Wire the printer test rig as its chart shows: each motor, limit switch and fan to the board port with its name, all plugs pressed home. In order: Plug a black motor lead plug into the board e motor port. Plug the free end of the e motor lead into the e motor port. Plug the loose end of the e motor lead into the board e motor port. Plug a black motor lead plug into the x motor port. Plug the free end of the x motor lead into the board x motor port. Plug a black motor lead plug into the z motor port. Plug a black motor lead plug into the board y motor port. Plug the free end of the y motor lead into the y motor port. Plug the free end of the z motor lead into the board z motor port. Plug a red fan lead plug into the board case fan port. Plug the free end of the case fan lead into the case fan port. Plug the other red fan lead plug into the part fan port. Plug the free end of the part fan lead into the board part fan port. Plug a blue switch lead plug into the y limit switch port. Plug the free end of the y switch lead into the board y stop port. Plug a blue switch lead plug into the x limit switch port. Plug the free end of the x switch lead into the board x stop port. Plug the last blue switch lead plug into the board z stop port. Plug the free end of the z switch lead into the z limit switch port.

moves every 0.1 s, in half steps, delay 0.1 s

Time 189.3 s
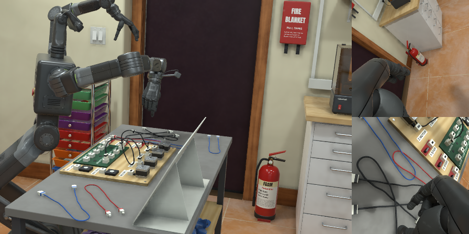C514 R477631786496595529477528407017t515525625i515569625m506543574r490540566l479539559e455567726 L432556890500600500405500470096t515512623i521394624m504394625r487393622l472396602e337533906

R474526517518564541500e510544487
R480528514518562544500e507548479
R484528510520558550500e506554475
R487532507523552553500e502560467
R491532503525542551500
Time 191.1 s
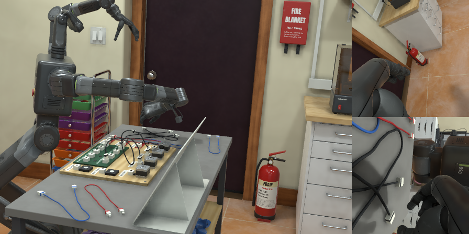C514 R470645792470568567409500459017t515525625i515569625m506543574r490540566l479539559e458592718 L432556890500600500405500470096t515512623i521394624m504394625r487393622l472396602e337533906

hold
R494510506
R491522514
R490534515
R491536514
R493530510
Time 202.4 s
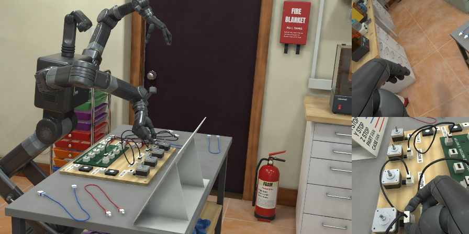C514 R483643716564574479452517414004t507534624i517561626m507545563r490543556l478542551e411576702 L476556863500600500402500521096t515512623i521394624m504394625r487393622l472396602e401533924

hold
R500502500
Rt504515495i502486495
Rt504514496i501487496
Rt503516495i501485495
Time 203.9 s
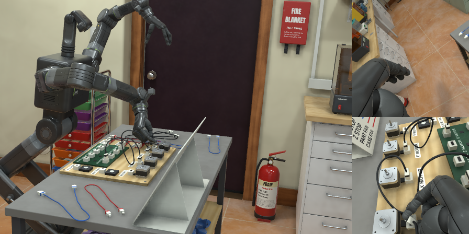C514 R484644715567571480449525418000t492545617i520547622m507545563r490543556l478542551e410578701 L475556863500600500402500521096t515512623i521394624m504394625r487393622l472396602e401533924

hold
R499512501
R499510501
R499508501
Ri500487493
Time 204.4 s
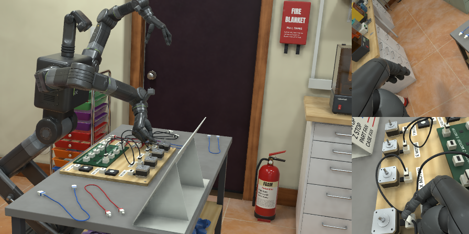C514 R483644715567572480449525418000t493546617i520548622m507545563r490543556l478542551e410578701 L475556864500600500402500521096t515512623i521394624m504394625r487393622l472396602e401533924

hold
hold
hold
hold
R496502504501500501500
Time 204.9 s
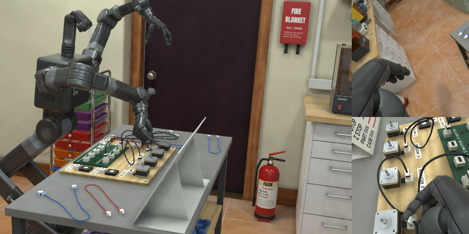C514 R484644715567571480449525418000t490545617i518548622m507545563r490543556l478542551e410578701 L476556863500600500402500521096t515512623i521394624m504394625r487393622l472396602e401533924

R499494501500502500500t522515498i502488494
R499490501t520511500i501493497m500500502r500499502l500499501
R497488500t524498505i499503501m500499506r500499504l501498505
R497490500t522490507i497509502m500497509r500496507l501497506
Rt523490507i498509502m499498508r500498508l501498507
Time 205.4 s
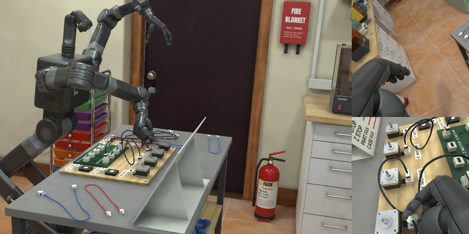C514 R484643715567571479448524418000t491545617i518551624m507545565r490542558l478541552e410577701 L476556863500600500402500521096t515512623i521394624m504394625r487393622l472396602e401533924

Rt522498503i499504500
Rt515500501i499501500m500500502l500500502
Rt511501500m500501502l500500501
Rt501500500i499500500r500500501
Rt495501500i500499500
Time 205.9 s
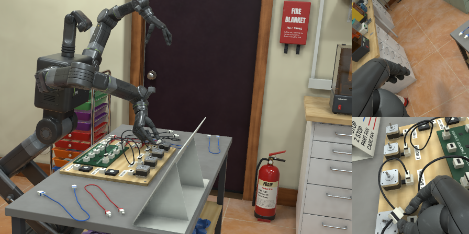C514 R484642715567571479448525418005t521532625i515562626m506543573r490540565l479539559e410577701 L476556863500600500402500521096t515512623i521394624m504394625r487393622l472396602e401533924

hold
hold
hold
R499498499
hold
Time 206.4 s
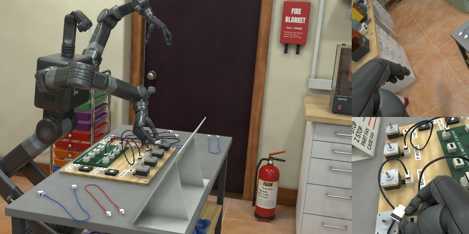C514 R484642715567571479448525418004t516533625i515561626m506544574r490540566l479539559e410577701 L476556863500600500402500521096t515512623i521394624m504394625r487393622l472396602e401533924

hold
R489478505
R479452512
R466414519e473452495
R459388523500498506500t499498500i500501500
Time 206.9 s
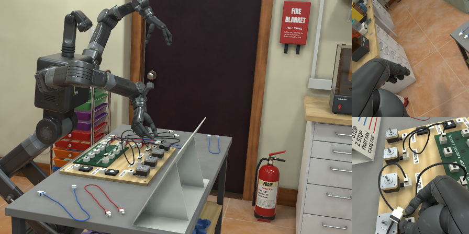C514 R481636716567571479448525418004t516533625i515561626m506544574r490540566l479539559e408575700 L476556863500600500402500521096t515512623i521394624m504394625r487393622l472396602e401533924

R469378519495492527500t499493500i499507500
R486386514492486549500e499426537
R506400509488478562500e515422555
R520414503485470565500e526446556
R530432499485460562500
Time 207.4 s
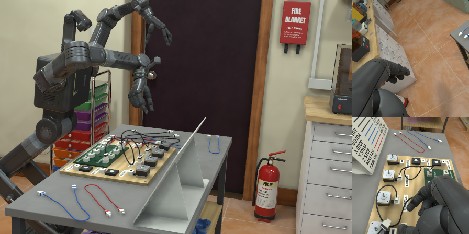C514 R476609720542589481454503411014t515527625i515567626m506544574r490540566l479539559e405558706 L475556863500600500402500521096t515512623i521394624m504394625r487393622l472396602e401533924

R537452495486452561500
R543474492485446556500
R545492492485442554500
R544514494486442552500
R543530495488442554500
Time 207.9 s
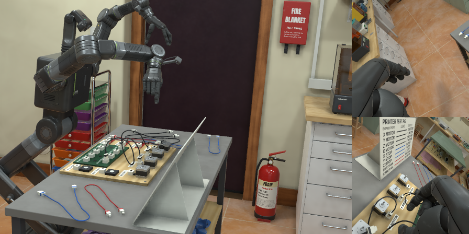C514 R485601719502598479502479402014t515527625i515567626m506544574r490540566l479539559e413553717 L476556863500600500402500521096t515512623i521394624m504394625r487393622l472396602e401533924

R535550496486446555500
R527566496486452558500
R520582495485462562500
R514590495483472561500
R504594487487482546500
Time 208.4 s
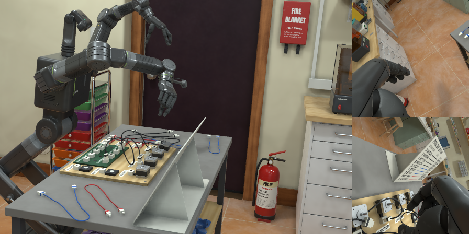C514 R492617717464585462551483415014t515527625i515567626m506544574r490540566l479539559e423560724 L476556863500600500402500521096t515512623i521394624m504394625r487393622l472396602e401533924

R492586480491490528500
R486564477496494513500
R486540483499498504500
R490518490
hold
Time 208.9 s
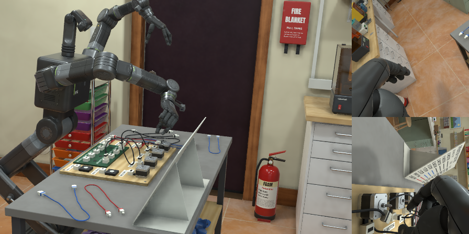C514 R490632713452575454559489420014t515527625i515567626m506544574r490540566l479539559e429570727 L476556863500600500402500521096t515512623i521394624m504394625r487393622l472396602e401533924

hold
hold
hold
R499510499
R499524499
R497536500500498500500
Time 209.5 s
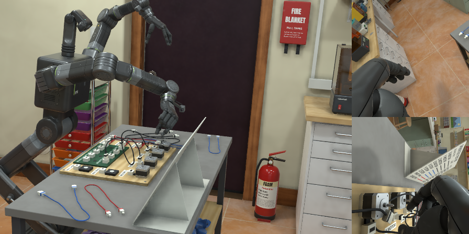C514 R490634713452575455559489420014t515527625i515567626m506544574r490540566l479539559e429571727 L476556864500600500402500521096t515512623i521394624m504394625r487393622l472396602e401533924

R497536500499498499500
R497530500
R499518501
R497506500
R497502500
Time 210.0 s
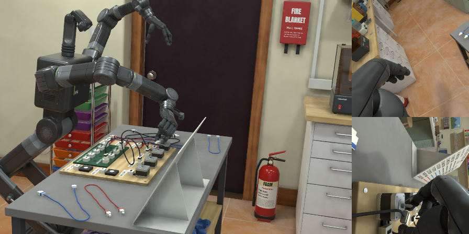C514 R490642713453575454560488420014t515527625i515567626m506544574r490540566l479539559e431575727 L476556863500600500402500521096t515512623i521394624m504394625r487393622l472396602e401533924

hold
R499498499t500505500i500495500
Rt500507500i501493500
Ri501492500
Rt500506499i501492499
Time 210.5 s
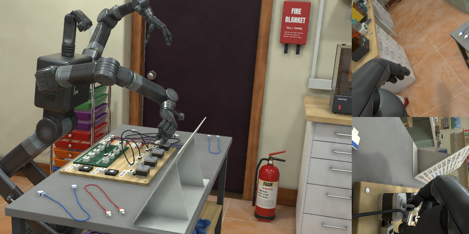C514 R490643713453575454560488421009t515530625i515564626m506544574r490540566l479539559e431575727 L476556864500600500402500521096t515512623i521394624m504394625r487393622l472396602e401533924

Ri501494498r500500499
Rt501507498i501492497m500500497r500500497l500501498
Rl501500497
Rt501506498i501494498m500500497r500500497
Ri501495499m500500497r500500497l500500498
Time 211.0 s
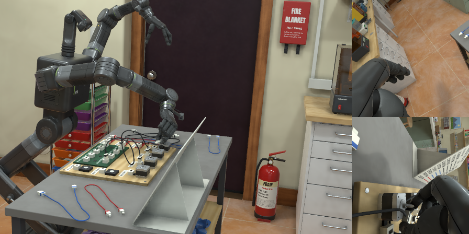C514 R490643713453575454560488420007t515531625i515561626m506544572r490540564l479539558e431575727 L476556864500600500402500521096t515512623i521394624m504394625r487393622l472396602e401533924

Rm500500497l500501498
Rr500501498
Rt500505499
hold
hold
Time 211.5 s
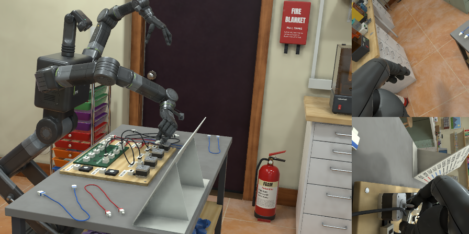C514 R490643713453575454560488420007t515532624i516562626m506544569r490541561l479540555e431575727 L476556864500600500402500521096t515512623i521394624m504394625r487393622l472396602e401533924

R503478509t501508498i501491497m500500499l500500499
R510454519t501509497i501490497m500500497r499501498l500501498
R519418534t501510497
R522398543501500496500m500500497r500501497l500501498
R512398538510504476500m500500497l500501498
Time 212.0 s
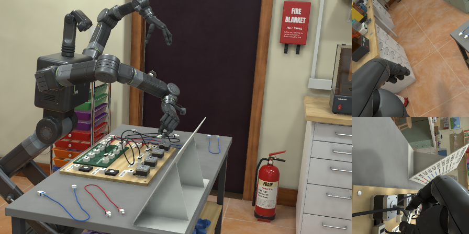C514 R491637715453575454560489420006t515531624i515561626m506544567r490541560l479541554e431572730 L476556863500600500402500521096t515512623i521394624m504394625r487393622l472396602e401533924

R495418527521512452500
R473444507524522438500t501511497i502489497m500501498r500501498
R456458498524530432500t501513496i502488496
R441466496522538437500t501515496i502486495e432464432
R432464499519542442500t501516495i502484494e434472441
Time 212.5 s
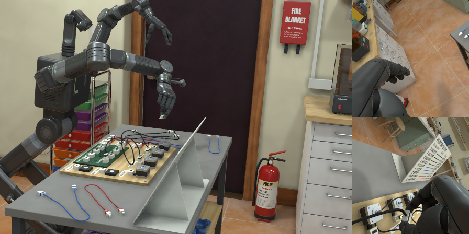C514 R491617723482594470542480412006t515532624i516561626m506545563r490543556l478542551e421560721 L476556863500600500402500521096t515512623i521394624m504394625r487393622l472396602e401533924

R425464500516546445500t502518495i503482494
R424466499518548447500t502520493i503481493
R425468497518546444500
R429474496518542441500e436490457
R442488498518534435500e436490462
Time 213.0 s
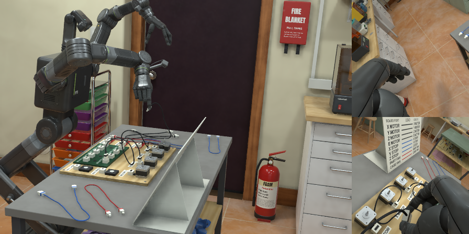C514 R475608723523596484496485401006t515533624i515561626m507545563r490543556l478542551e404555707 L476556864500600500402500521096t515512623i521394624m504394625r487393622l472396602e401533924

R460508497518526435500e447506462
R490546490515518444500t502516495i503483494e475536463
R519584482511512453500t502514496i503485495l500500499e506562469
R543608475506506475500t501509498i502490497m500500499
R553614474t501511497i502488496
